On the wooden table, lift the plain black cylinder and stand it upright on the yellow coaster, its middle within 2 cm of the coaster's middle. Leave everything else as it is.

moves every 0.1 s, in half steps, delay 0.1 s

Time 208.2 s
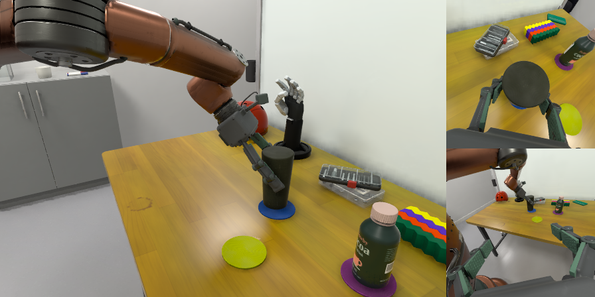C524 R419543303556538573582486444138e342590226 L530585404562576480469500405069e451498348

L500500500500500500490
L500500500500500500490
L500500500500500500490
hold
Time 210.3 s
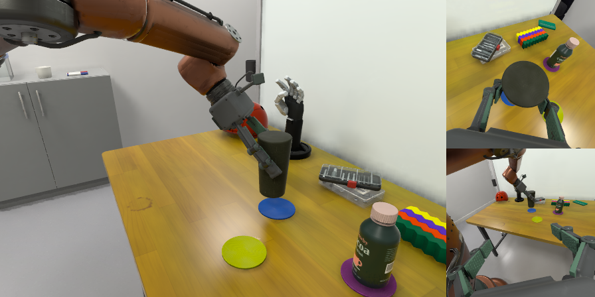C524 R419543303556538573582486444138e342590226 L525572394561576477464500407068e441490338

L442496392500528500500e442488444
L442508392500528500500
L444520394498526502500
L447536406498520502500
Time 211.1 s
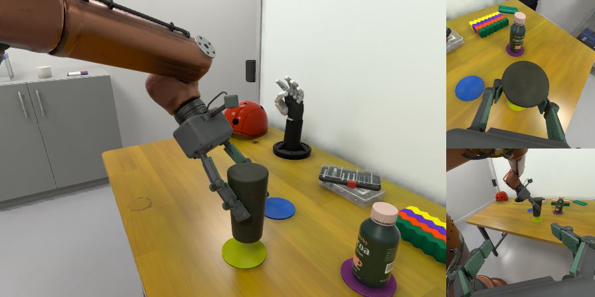C524 R419543303556538573582486444138e342590226 L509579364554576464444500417068e426494323

L498536498
L498520500
hold
hold
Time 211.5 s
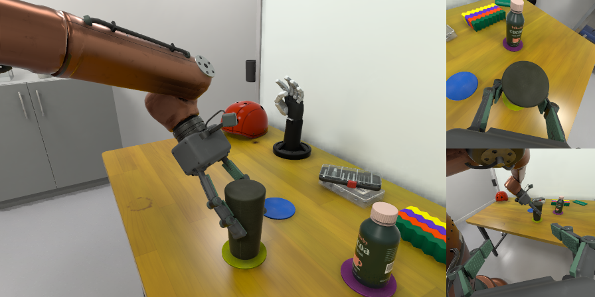C524 R419543303556538573582486444138e342590226 L508585363554576463444500417068e427497324

hold
L500500500500500500500
L500502500500500500537
hold
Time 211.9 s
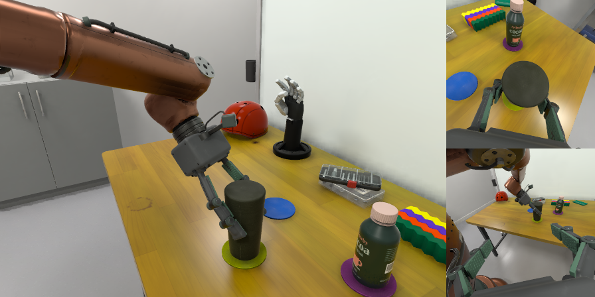C524 R419543303557538573582486444138e342590226 L508585363554576464444500417070e427497323

hold
hold
hold
hold
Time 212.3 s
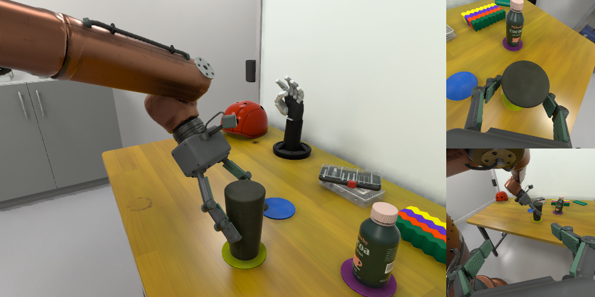C524 R419543303556538573582486444138e342590226 L508585363554576464444500417103e427497323

hold
hold
L492488506
L480468513
L463440525
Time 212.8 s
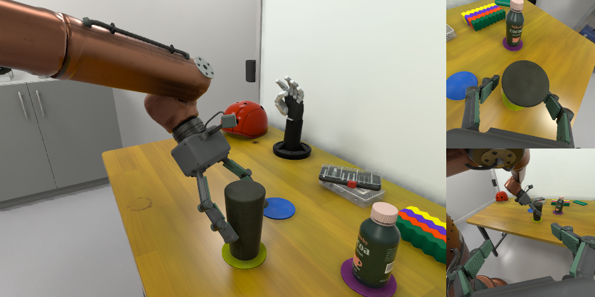C524 R419543303556538573582486444138e342590226 L507584364554576464444500417105e427496323

L447414536e482444499
L439396542e480428503
L436384544
L443388538
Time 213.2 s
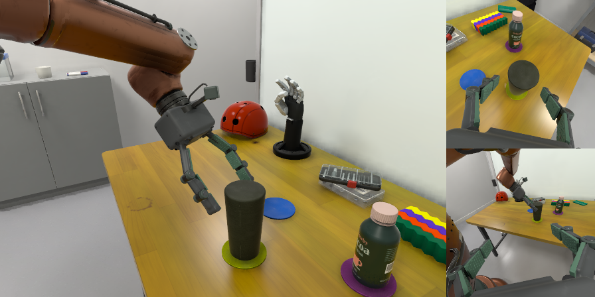C524 R419543303556538573582486444138e342590226 L498568370554576464444500417105e423486323

L451396532
L465422523
L480454513
hold
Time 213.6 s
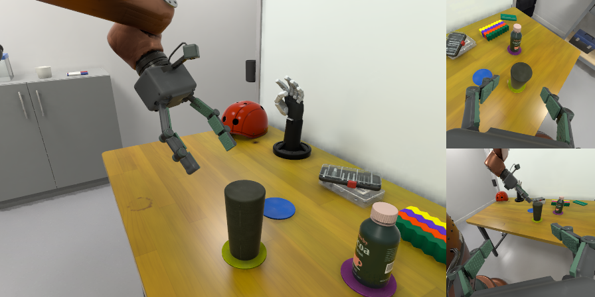C524 R419543303556538573582486444138e342590226 L492554374554576464444500417105e419477324

L498496502
hold
hold
hold
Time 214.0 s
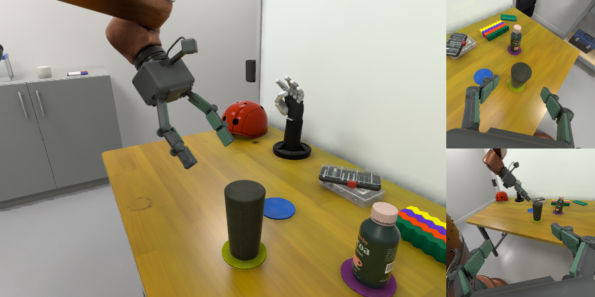C524 R419543303556538573582486444138e342590226 L491554374554576464444500417105e419477324

hold
hold
hold
hold
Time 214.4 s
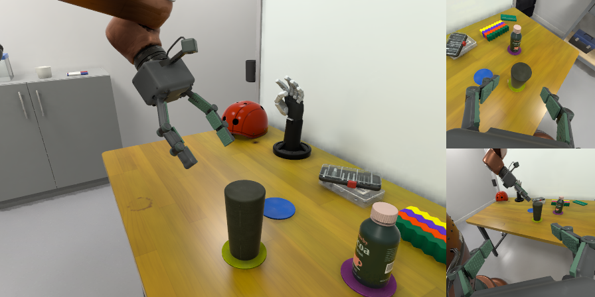C524 R419543303556538573582486444138e342590226 L491554374554576464444500417105e419477324

hold
hold
hold
hold
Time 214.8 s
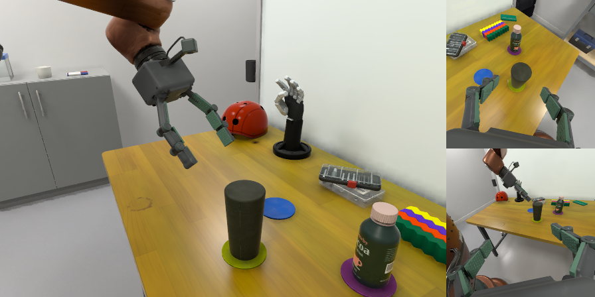C524 R419543303556538573582486444138e342590226 L491554374554576464444500417105e419477324

done
